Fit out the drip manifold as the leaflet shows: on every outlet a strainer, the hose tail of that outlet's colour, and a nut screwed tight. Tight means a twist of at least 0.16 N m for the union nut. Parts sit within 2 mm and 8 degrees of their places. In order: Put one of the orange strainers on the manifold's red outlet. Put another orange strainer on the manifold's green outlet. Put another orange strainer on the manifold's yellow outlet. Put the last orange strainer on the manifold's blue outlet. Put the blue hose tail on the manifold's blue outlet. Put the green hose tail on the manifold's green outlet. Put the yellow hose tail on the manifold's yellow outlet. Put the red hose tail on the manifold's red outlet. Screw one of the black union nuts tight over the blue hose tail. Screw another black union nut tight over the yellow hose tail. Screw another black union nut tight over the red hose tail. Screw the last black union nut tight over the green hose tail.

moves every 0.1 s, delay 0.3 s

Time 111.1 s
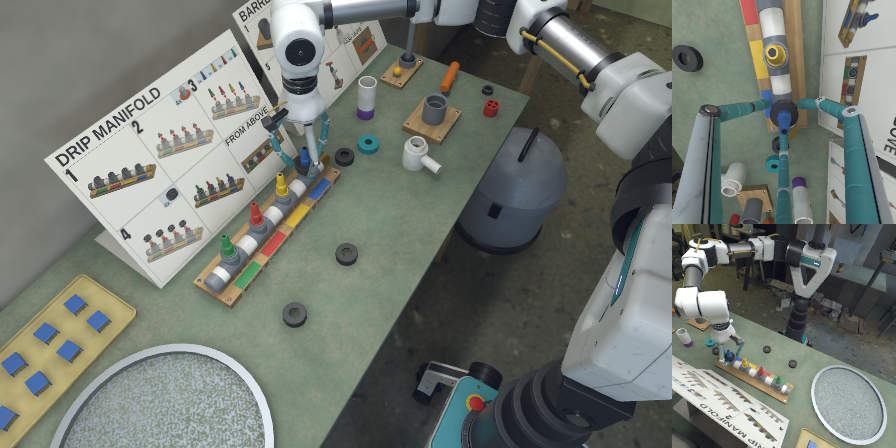C555 R487687416500600500466500594048t500469700i526515700m473515700e572611440

hold
hold
R500499499500502500500t500505500i495497500m505497500
R500499499500503500500
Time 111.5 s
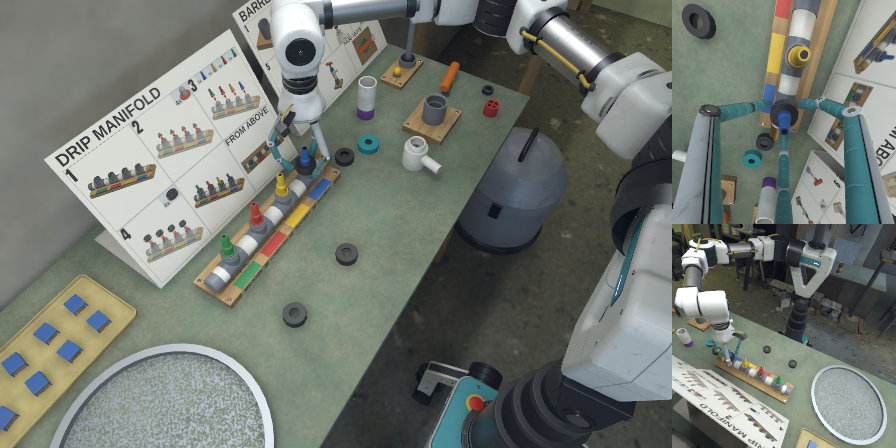C555 R487687416500600500436500577048t500469700i526515700m473515700e573612440

R500499499500506500500t500505500i495497500m505497500
R500499498500509500500t500505500i500500499m501500500
R500499498500518500500t500503499i496498499m504498499
R500499498500530500500t500507498i489495497m511493497
R500499499501546500500t500511496i482491495m517488494
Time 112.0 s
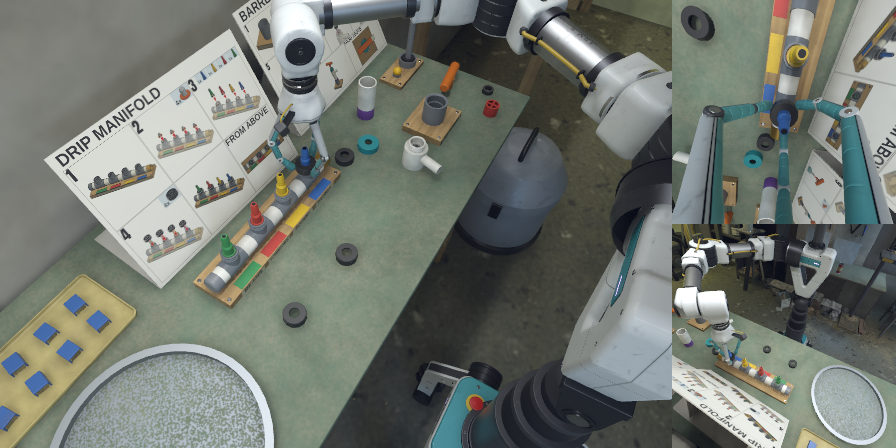C555 R487687416500600500438500578040t500473700i523513700m477513700e573612440

R500498499501559500500t500513496i481490494m519487493
R501498498501568500500t500513496e500498500
R501498498500571500500i482491494
R501498498500573500500i481491494
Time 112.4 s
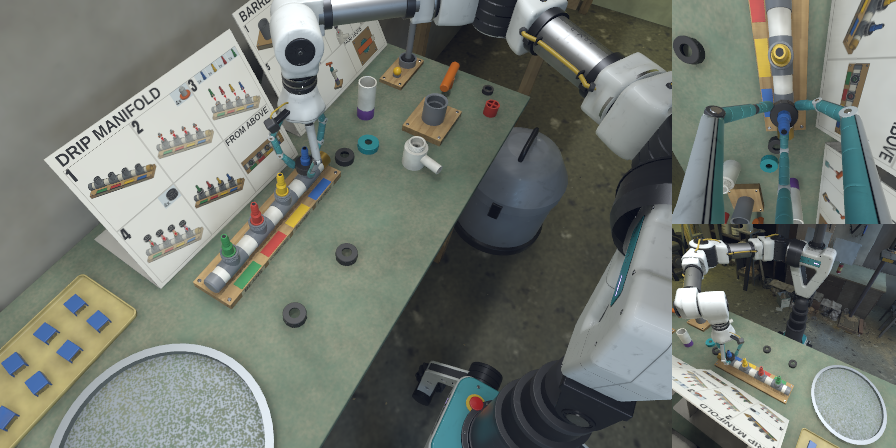C555 R487687416500600500458501591037t500475699i522512699m478513700e572612440

R501498498500573500500
R501498498500573500500
R501498498500573500500e500498500
R501498498500573500500
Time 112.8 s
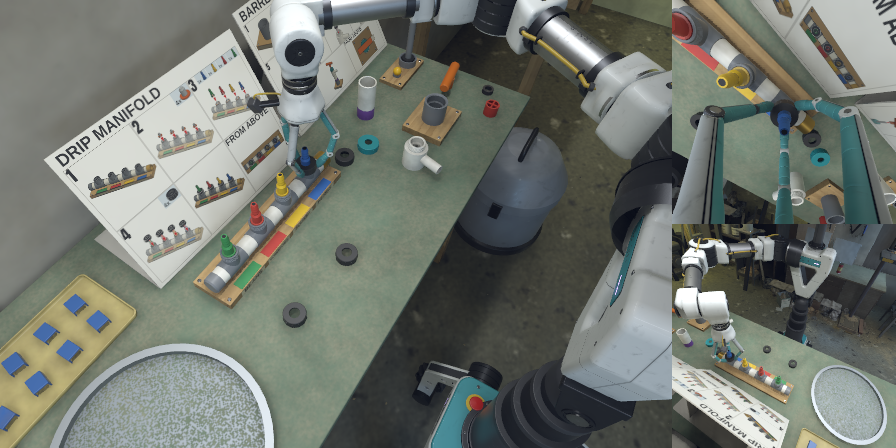C555 R487687416500600500533500594036t500476699i522512699m479513700e572611440

R501498498501573500500i481492494m517487494
R501498498501573500500
R500498498500573500500
R500498498500573500500
